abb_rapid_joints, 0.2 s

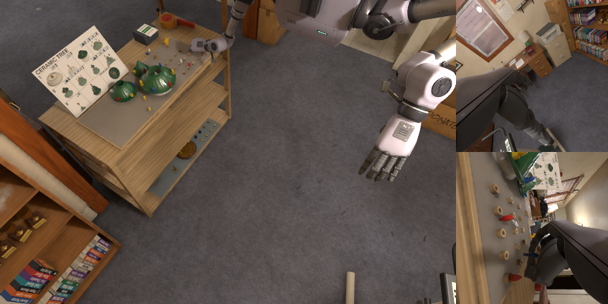R joints -49 32 61 -51 -50 113, -62 -688 930, -44 -52 -73, 56 -80 23, 2, tips 16 33 108, 22 56 110, 5 44 68, -12 41 60, -27 39 54. L joints -5 128 127 86 -36 55, 488 386 1466, 0 0 -100, -100 0 0, 96, tips 15 12 123, 26 -105 124, 5 -106 125, -16 -106 122, -40 -102 103. Torso joints 802. Base. Camera 1023 292 2172, -41 -30 -86, -55 83 -2
T_ROB_R: MoveAbsJ [-48.9,32.0,61.4,-50.6,-50.3,113.1], vmax, fine, tool0;
T_ROB_R: g_MoveTo 1.7;
T_ROB_R: Set_thumb [15.9,32.9,107.8];
T_ROB_R: Set_index [21.6,55.6,109.9];
T_ROB_R: Set_middle [5.0,43.7,67.6];
T_ROB_R: Set_ring [-11.5,41.1,59.6];
T_ROB_R: Set_little [-27.4,38.7,54.3];
T_ROB_L: MoveAbsJ [-5.0,128.4,127.3,86.1,-35.6,54.5], vmax, fine, tool0;
T_ROB_L: g_MoveTo 96.0;
T_ROB_L: Set_thumb [15.0,12.0,123.1];
T_ROB_L: Set_index [25.9,-105.4,124.4];
T_ROB_L: Set_middle [5.0,-106.2,125.3];
T_ROB_L: Set_ring [-16.1,-106.3,121.7];
T_ROB_L: Set_little [-39.7,-102.0,103.2];
Set_torso [801.5];
Set_base [0.0,0.0,0.0];

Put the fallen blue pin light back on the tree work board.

T_ROB_R: MoveAbsJ [-44.7,29.5,57.1,-54.1,-54.2,110.1], vmax, fine, tool0;
T_ROB_R: g_MoveTo 0.0;
T_ROB_R: Set_thumb [16.5,35.8,106.9];
T_ROB_R: Set_index [21.6,52.1,108.4];
T_ROB_R: Set_middle [5.0,43.7,67.4];
T_ROB_R: Set_ring [-11.5,41.6,59.1];
T_ROB_R: Set_little [-27.4,38.7,54.4];
Set_base [0.0,-0.1,0.0];
